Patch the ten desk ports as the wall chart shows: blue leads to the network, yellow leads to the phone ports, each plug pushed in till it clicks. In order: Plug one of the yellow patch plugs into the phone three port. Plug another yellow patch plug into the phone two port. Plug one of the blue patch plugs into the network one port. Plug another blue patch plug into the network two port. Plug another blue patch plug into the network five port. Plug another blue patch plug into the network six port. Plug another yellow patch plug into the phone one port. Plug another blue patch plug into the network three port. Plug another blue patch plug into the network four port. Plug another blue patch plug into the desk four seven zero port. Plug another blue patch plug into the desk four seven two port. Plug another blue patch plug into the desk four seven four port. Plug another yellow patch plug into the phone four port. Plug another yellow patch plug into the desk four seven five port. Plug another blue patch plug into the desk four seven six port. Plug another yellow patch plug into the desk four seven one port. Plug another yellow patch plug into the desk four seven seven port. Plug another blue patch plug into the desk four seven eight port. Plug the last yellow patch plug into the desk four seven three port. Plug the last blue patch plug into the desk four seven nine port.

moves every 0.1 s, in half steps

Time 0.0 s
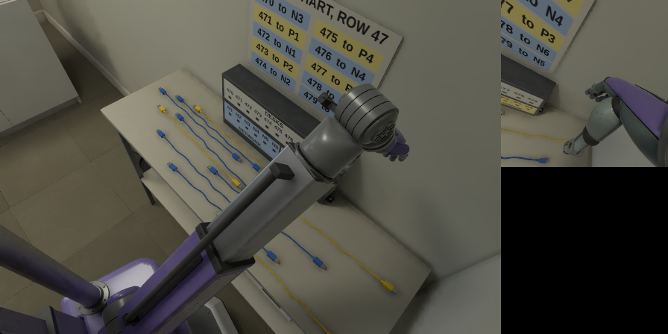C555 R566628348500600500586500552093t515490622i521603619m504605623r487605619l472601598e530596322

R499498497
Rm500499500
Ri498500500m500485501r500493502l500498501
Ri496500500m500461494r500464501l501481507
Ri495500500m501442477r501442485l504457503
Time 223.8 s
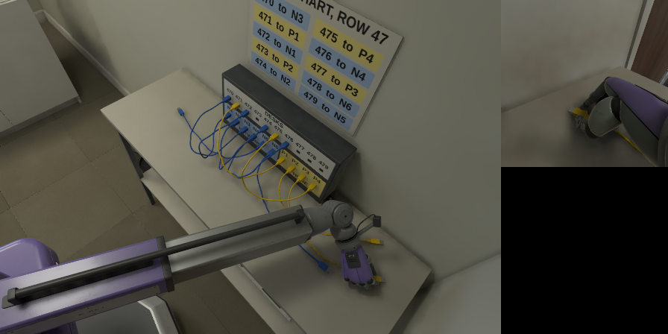C555 R598717311564577494490500401000t515535620i517560622m507534581r491530574l483531565e542677333

Rt502519493i502481494m500499496r500499496l501499496
Rt503520493m500499496r500499496l501499496
R498498499m500499496r500499496l500500497
Rt504520492m500499496r500499496l500500497
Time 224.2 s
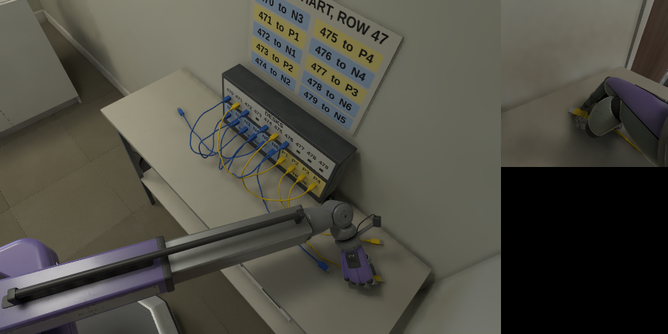C555 R598716311564577494490500401000t514535621i516559622m507532576r492529570l483530560e542677333

R497494501m500499496r500499496
R487474508500498500500m500500496r500500496l500501498
R472454517500494500500
R436456527500486500500t504521491i503483494m500500497r500500496
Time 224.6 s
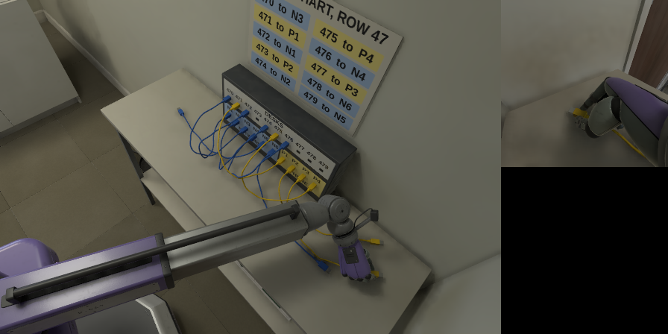C555 R594711314564577496493500400000t514535621i516559622m507532572r492529566l483531557e539673334

R407470531498480499500
R393480534498478499500
R389482536500476500500
R392480535502476501500
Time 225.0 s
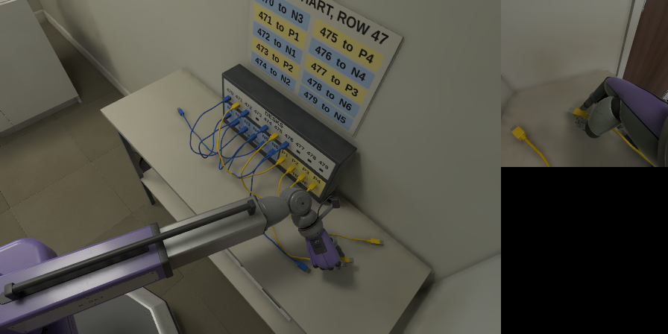C555 R571707321564577506510500400000t514535621i516559622m507532571r492528565l483531557e514669335

R390478537502476501500
R392478538500476500500
R390478537500476500500
R392476538500474500500
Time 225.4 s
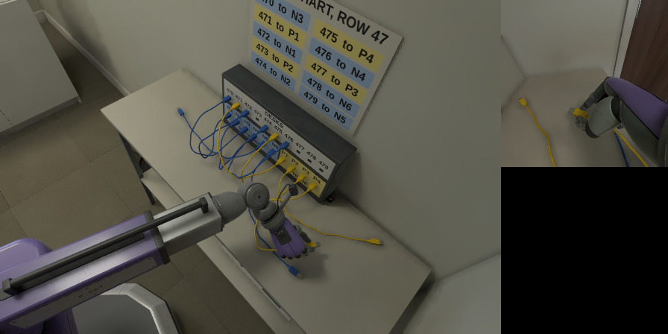C555 R548702330562576517527500404000t514535621i516559622m507532570r492528564l483531557e488665334

R394472542502474501500
R413464557502474501500
R432454575500472500500
R464448592500472500500t505521491m500501499
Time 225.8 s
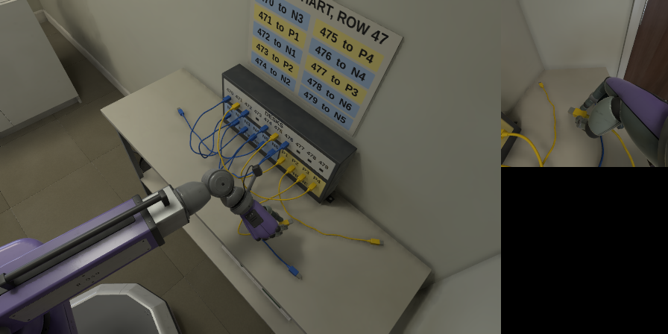C555 R531694343558576529545499411000t514535621i516559622m507532570r492528564l483531557e468659336

R491444598501472503500
R510440603502474501500
R514440601502474501500
R516442601500474500500
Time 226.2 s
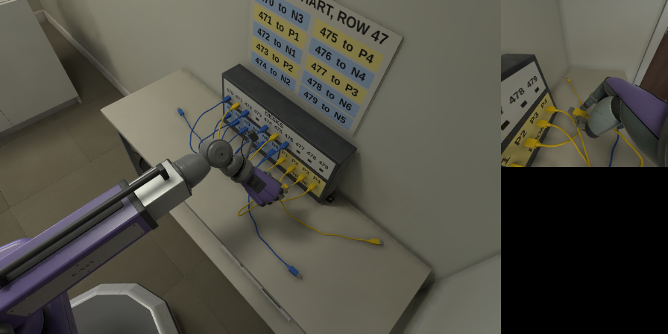C555 R532682365550577539561500421000t515535621i516559622m507533570r492528564l483531557e468649348

R518446599501476498500
R520464588503480499500
R522484575503484499500
R522506549501490498500
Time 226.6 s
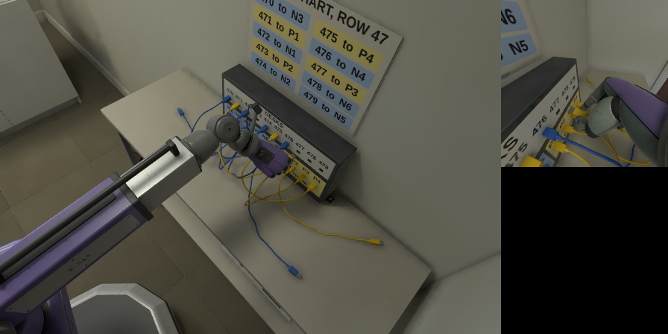C555 R535676382545577545570500429000t515535621i516559622m507533570r492528564l483531557e472643360

R521518526
R512514511
R504504501
R499498497
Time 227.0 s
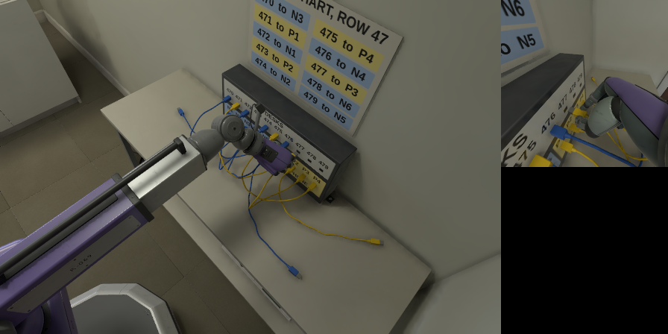C555 R538679386545577546571500430000t515535621i516559622m507533570r492528564l483531557e475646363

R499498497t505522491i503484495
hold
hold
hold
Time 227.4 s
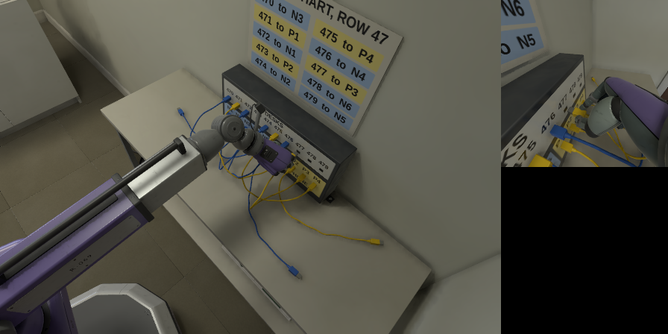C555 R538679386545577546571500430000t516535621i518559622m507533570r492528564l483531557e475646363

R501498496
hold
hold
hold
R504498501502498504500
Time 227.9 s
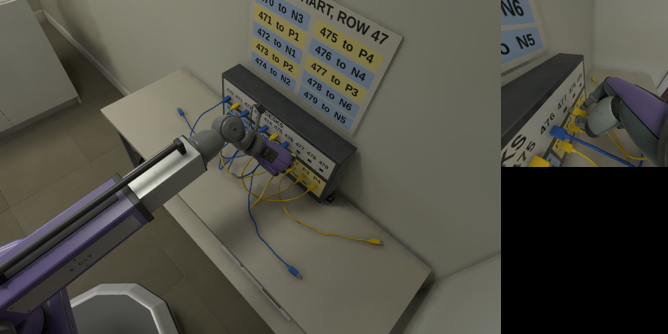C555 R538679386545577546571500430000t516535621i518559622m507533570r492528564l483531557e475646363

R508500503503496507500
R509500504501496506500
R509500504
R508500506501498503500t505522490
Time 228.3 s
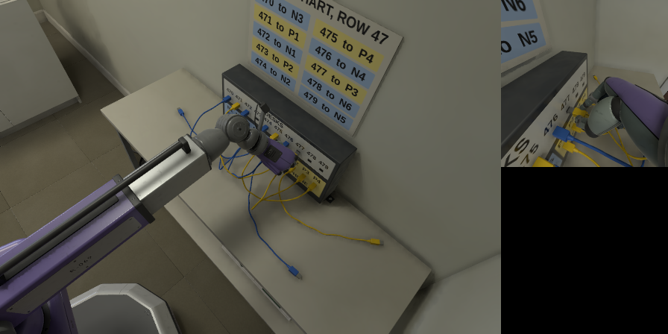C555 R540680387541578547573503432000t516535621i518559622m507533570r492528564l483531557e478645363

R507500507
hold
hold
hold
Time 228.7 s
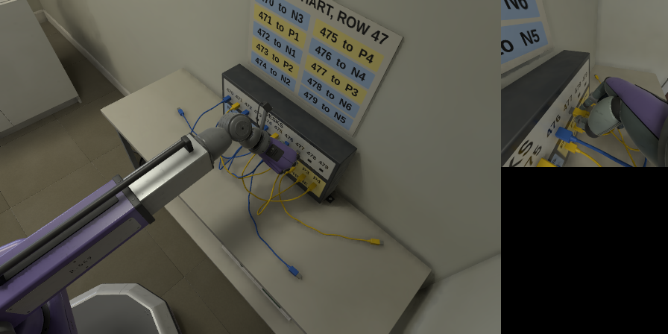C555 R541680388540578548573504432000t515535621i518559622m507533570r492528564l483531557e479645364

Rt507522490
hold
Rt507524489i502481494
R503500507t508532482i504472488m500500501
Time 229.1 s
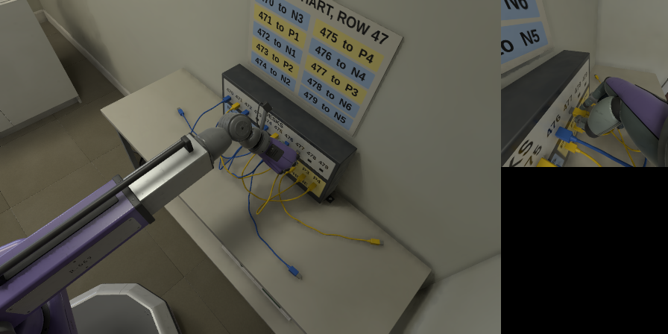C555 R540680388540578548573504432000t516535621i518559622m507533570r492528564l483531557e479645364

R504502515t508533481i504471487
R507502519
R509504518t508531482
R515506520t508530483m500500499
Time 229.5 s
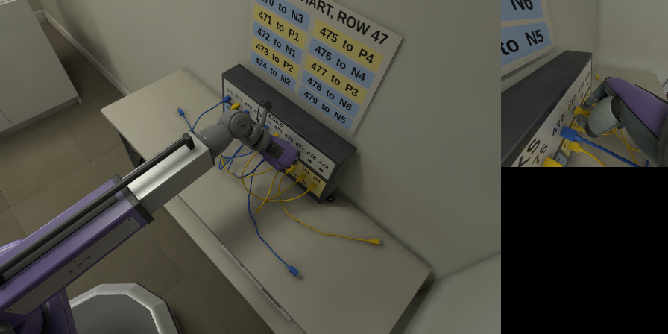C555 R541680390541578547573503432000t515538620i516562622m507533571r492528564l483531557e480645366

R519506522t504528485i506467485
R515504520
R512506518
hold
